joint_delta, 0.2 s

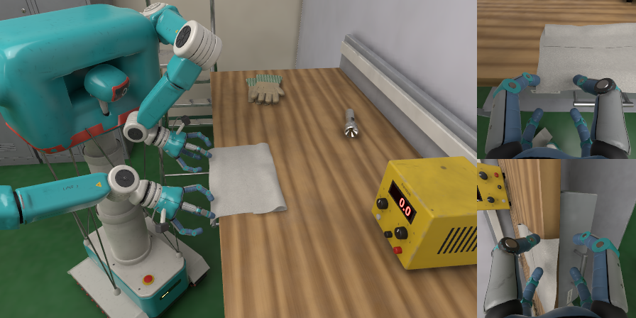R joints 61 41 -82 106 13 -36 -69, 507 -21 817, 58 60 -54, -78 22 -59, 69, tips 0 -41 123, 41 0 123, 0 41 123, -41 0 123. L joints 105 2 -122 118 -105 98 141, 333 153 816, 58 60 -55, 78 -22 59, 69, tips 0 41 123, 41 0 123, 0 -41 123, -41 0 123. Torso joints 401. Camera 935 -406 1413, -51 62 -60, 77 64 0

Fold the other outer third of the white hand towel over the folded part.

R498499500498499501500501t500500500i500500500m500500500r500500500 L499499499500499499500501t500500500i500500500m500500500r500500499
